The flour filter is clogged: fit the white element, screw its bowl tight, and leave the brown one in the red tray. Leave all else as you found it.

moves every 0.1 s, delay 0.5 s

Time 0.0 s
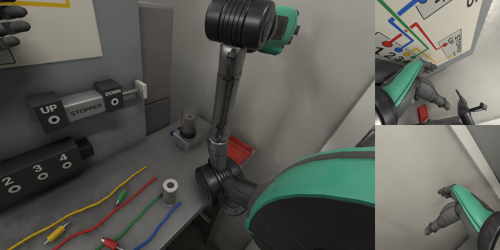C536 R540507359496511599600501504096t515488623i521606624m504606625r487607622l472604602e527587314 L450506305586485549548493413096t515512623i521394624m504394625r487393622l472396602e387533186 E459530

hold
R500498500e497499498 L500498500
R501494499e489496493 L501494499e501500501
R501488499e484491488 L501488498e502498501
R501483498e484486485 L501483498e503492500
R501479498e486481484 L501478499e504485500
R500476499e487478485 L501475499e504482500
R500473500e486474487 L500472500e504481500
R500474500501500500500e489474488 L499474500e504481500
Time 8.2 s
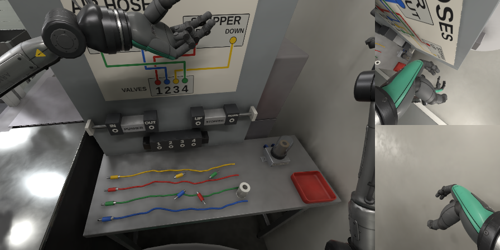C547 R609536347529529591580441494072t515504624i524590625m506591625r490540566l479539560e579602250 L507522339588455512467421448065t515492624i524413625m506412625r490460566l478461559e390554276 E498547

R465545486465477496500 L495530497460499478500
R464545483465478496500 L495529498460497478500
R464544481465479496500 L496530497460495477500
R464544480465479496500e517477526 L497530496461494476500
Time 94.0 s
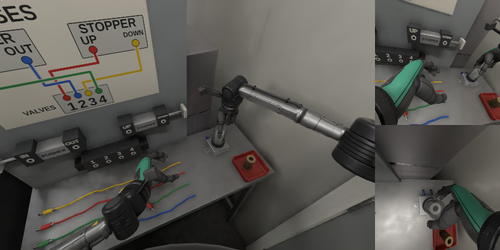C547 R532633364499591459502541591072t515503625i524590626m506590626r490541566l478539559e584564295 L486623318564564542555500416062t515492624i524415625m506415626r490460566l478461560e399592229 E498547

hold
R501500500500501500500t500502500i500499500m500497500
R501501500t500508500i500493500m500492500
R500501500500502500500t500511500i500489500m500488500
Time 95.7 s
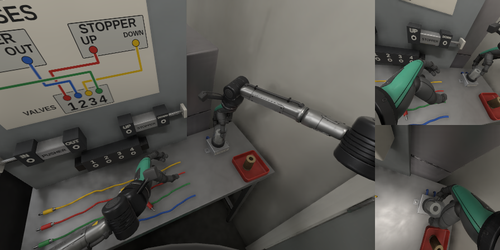C547 R532634364503592460493540591051t515512624i524577625m506579626r490540563l479540557e585564295 L486623318564564542555500416062t515492624i524415625m506415626r490460566l478461560e399592229 E498547

R504500500498533500500e498500501
R503500500498526500500
R501500500498511500500t502534492r499501498l500501498
hold
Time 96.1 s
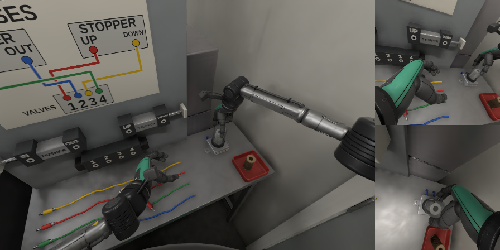C547 R532634364501592461495539592050t515512624i524576625m506578626r491540559l479540554e585565294 L486623318564564542555500416062t515492624i524415625m506415626r490460566l478461560e399592229 E498547

hold
R502500499498519500500r500502499
R503500498498535501500
R503500499498528501500
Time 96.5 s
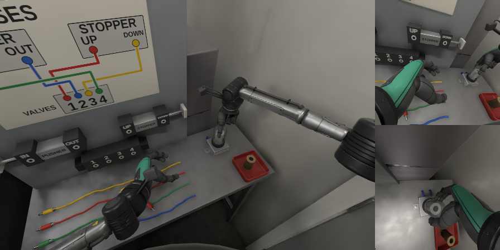C547 R532634364489592463525539588051t515512624i524576626m506578626r490541557l479541552e585565294 L486623318564564542555500416062t515492624i524415625m506415626r490460566l478461560e399592229 E498547

R501500499
hold
hold
hold
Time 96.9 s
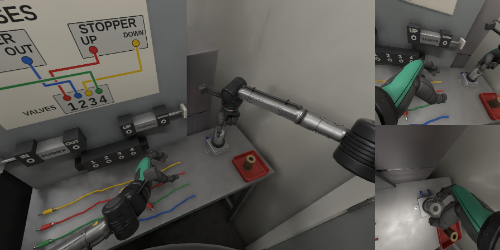C547 R533634364480592467547539579051t514512624i524576626m506578626r490543556l478541551e585566293 L486623318564564542555500416062t515492624i524415625m506415626r490460566l478461560e399592229 E498547

hold
hold
R501500499
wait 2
R502500497498520501500
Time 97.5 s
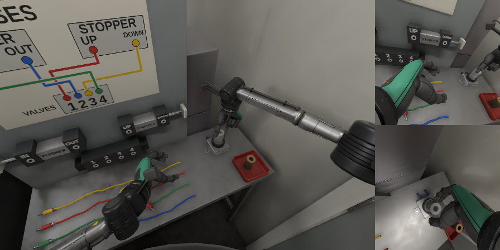C547 R533634364477592469554539575051t515512624i524576626m506578626r490543556l478541551e584566294 L486623318564564542555500416062t515492624i524415625m506415626r490460566l478461560e399592229 E498547

R503500496498536502500e495503502
R502500497498528502500
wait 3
R501500497498519502500
R501500495498536502500
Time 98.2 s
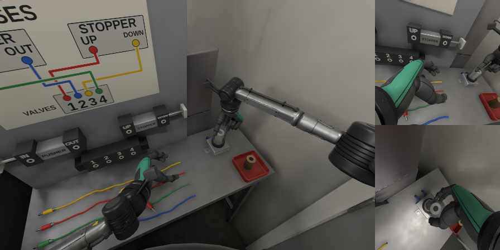C547 R533634363470592476571539558051t515512624i524576626m507579626r490543556l478541551e583567293 L486623318564564542555500416062t515492624i524415625m506415626r490460566l478461560e399592228 E498547

R501500496498528502500
hold
R500500498499502502500
hold
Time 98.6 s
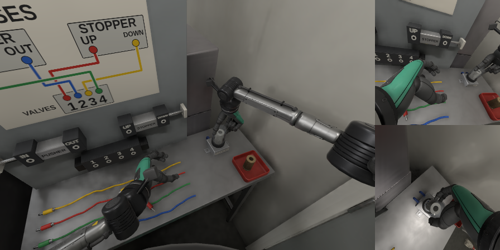C547 R533634363467592480578539549051t515512624i524576626m507578626r490543556l478541551e582567294 L486623318564564542555500416062t515492624i524415625m506415626r490460566l478461560e399592228 E498547

hold
R500500497499518503500
R500500495499535503500
R499500496499528502500
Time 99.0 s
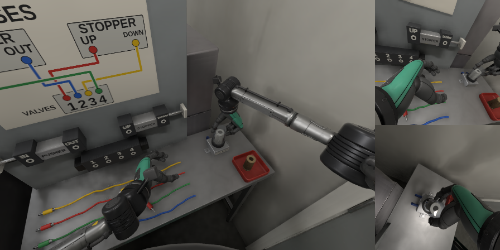C547 R533634363462592491590539522051t515512624i524576626m507578626r490543556l478541551e580569294 L486623318564564542555500416062t515492624i524415625m506415626r490460566l478461560e399592228 E498547

hold
R499500498
hold
R499500498500503503500e504498499
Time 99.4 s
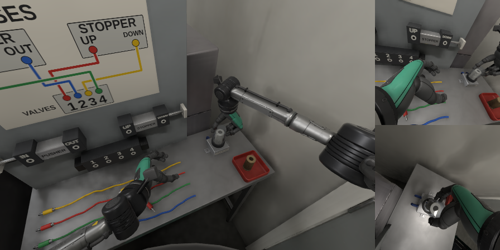C547 R533634363461592498592539506051t515512624i524576626m507578626r490543556l478541551e578570294 L486623318564564542555500416062t515492624i524415625m506415626r490460566l478461560e399592228 E498547

R499500496500519503500
R498500495500533503500
R498500496500526503500
R498500497500511503500t506535492
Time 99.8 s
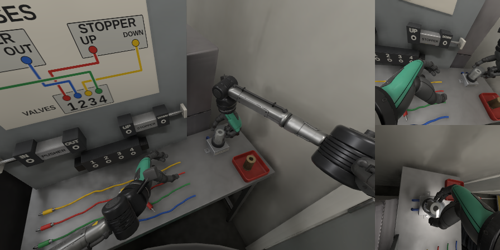C547 R533634363462592505592538490051t515512624i524576626m507578626r490543556l478541551e577570294 L486623318564564542555500416062t515492624i524415625m506415626r490460566l478461560e399592228 E498547

hold
hold
Rt506527496i498488498m498484496
R498499498500500503500t501509499i499496499m499495499
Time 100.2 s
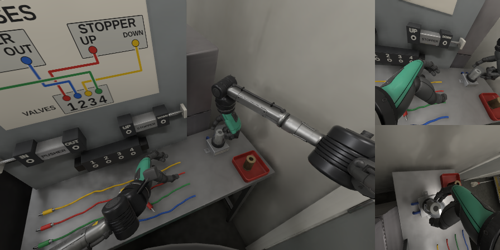C547 R534634363465592517584539462051t512512624i525576626m508579626r490543556l478541551e575571294 L486623318564564542555500416062t515492624i524415625m506415626r490460566l478461560e399592228 E498547

R498499498500499503500t499500500i500501500m500501500
R499499498500497503500t499499500
R499499499500488502500t499498500i499502500m500502500
R499499501500476501500t499499500i499502500m500503500
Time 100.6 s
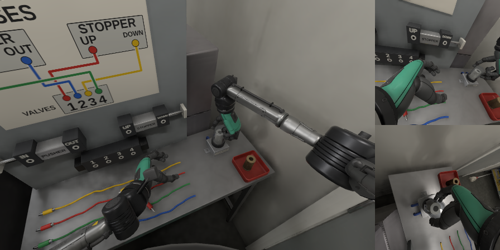C547 R533634363466592518583539460051t513511624i525576626m508578626r490543556l478541551e575571294 L486623318564564542555500416062t515492624i524415625m506415626r490460566l478461560e399592228 E498547

R499499503501462501500t499497500i499507500m500506500r500499501l500499501
R500499505501453501500t501492500i499513500m499510500r500499502l501498503e515491500
R500499505501449501500t502495500i499513499m499508500r500498506l501498505e515490500
R499499505501448500500i499507500r500499504l500499503e512491500
R498499504501448500500t502501500i499500500m499501500r500497504l500500502e510492500
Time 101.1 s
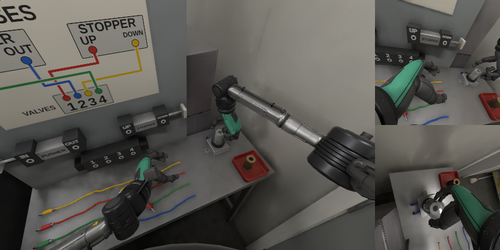C547 R533634362462592513587540470056t513508624i525579626m508580626r490543556l478541551e576571294 L486623318564564542555500416062t515492624i524415625m506415626r490460566l478461560e399592228 E498547

R498499503501448500500i500497500r500499505l500500502e509493500
R497499502501448500500
R496499502501449500500
R496499502501449500500l500500502
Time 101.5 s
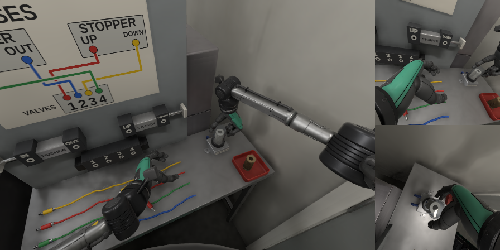C547 R533634363462591486586541531074t513502624i524592625m507590626r490541560l479539555e582567294 L486623318564564542555500416062t515492624i524415625m506415626r490460566l478461560e399592229 E498547

R496499501501450500500r500500501
R497499500501456500500e500495503
R498500499500464500500l501500501
R499500500500479500500
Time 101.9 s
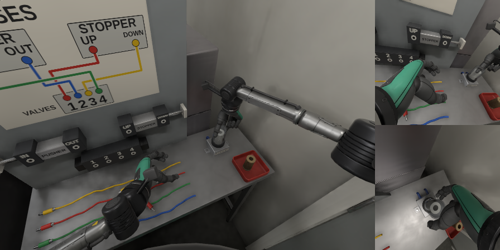C547 R533634363482591464540541582072t515503624i524590625m506590626r490540565l478539557e584565294 L486623318564564542555500416062t515492624i524415625m506415626r490460566l478461560e399592229 E498547

hold
hold
hold
hold
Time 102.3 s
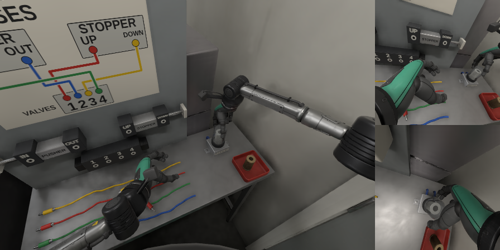C547 R532634363509591460480541589072t515503624i524590625m506590626r490540566l478539559e584563295 L486623318564564542555500416062t515492624i524415625m506415626r490460566l478461560e399592229 E498547

hold
hold
hold
Rt500506500i500494500m500494500
R500500500t500511500i500488500m500489500
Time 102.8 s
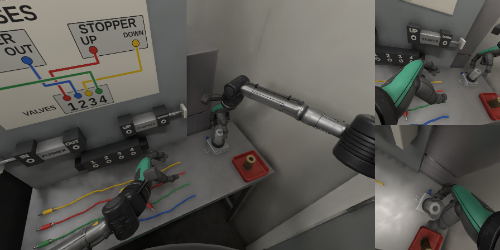C547 R532634364514591462469541586072t515503624i524590625m506590626r490540566l479539559e584564295 L486623318564564542555500416062t515492624i524415625m506415626r490460566l478461560e399592229 E498547

R500500500500501500500t500512500i500487500m500488500
R500500500t500511500i500488500m500488500
R500500500500501500500t500502500i500501500m500500499
R500500500500503500500t501515498i499495499m500496498r500501498l500500499
R501500500500508500500t502528495i499489498m500490496r500500497l500500497
R501500501500514500500t503534493i499485498m500486497
R502500501500517500500m500486497r500500497
